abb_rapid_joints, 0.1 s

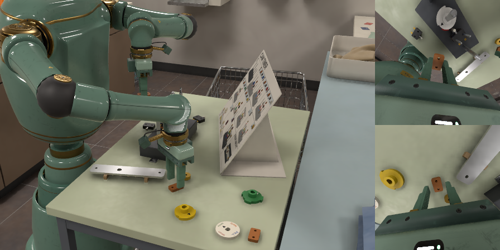R joints 90 45 -101 91 -122 87 -27, 515 -255 31, 0 0 -100, -77 64 0, 40. L joints 92 9 -81 116 132 -125 1, 330 -20 177, -1 0 -100, 51 -86 -1, 24. Torso joints 307. Base. Camera 814 -1149 662, -26 86 -44, 96 29 0
T_ROB_R: MoveAbsJ [89.8,44.7,-100.9,91.5,-122.2,87.3,-27.4], vmax, fine, tool0;
T_ROB_R: g_MoveTo 39.8;
T_ROB_L: MoveAbsJ [91.5,8.6,-80.5,115.8,131.9,-125.2,0.9], vmax, fine, tool0;
T_ROB_L: g_MoveTo 23.6;
Set_torso [307.5];
Set_base [0.0,0.0,0.0];

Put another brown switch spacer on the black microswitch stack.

T_ROB_L: MoveAbsJ [90.1,7.5,-77.5,110.3,133.1,-130.0,-9.6], vmax, fine, tool0;
T_ROB_L: g_MoveTo 10.5;
